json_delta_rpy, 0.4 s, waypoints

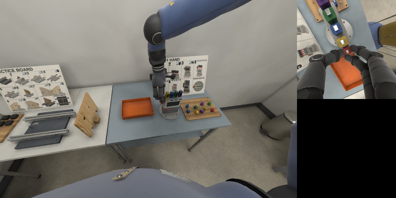R 551 -32 163, -10 -16 -98, -97 25 6, 5, tips 0 -17 176, 15 18 178, -15 4 175. Base. Camera 133 4 613, 66 6 -75, 9 -100 0

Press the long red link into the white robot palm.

{"arm": {"grip": 0.04, "thumb": {"thumb_x": 0.0, "thumb_y": -1.5, "thumb_z": 0.0}, "index": {"index_x": 0.0, "index_y": 0.1, "index_z": 0.0}, "middle": {"middle_x": 0.0, "middle_y": 0.4, "middle_z": -0.2}}}
